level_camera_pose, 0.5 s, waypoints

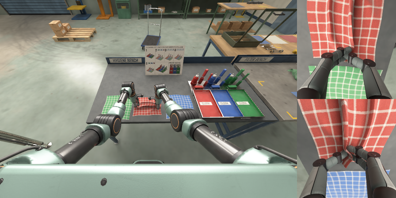R 80 758 466, 0 100 0, 0 0 100, 0, tips 0 -6 140, 12 9 144, -12 10 144. L -99 737 471, 17 98 0, 1 0 -100, 0, tips 0 -1 141, 12 5 144, -12 -6 143. Base. Head 0 54. Camera 772, 0 81 59, 100 0 0
R520689366500600500500500600000t500500500i500500500m500500500 L475684368517598500501500400000t500500500i500500500m500500500 B500500500 E500500

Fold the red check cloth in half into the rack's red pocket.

R520689366499600500500500600030t500481506i500513503m500514503 L475684368516599500501500400000t500489494i500507495m500506497
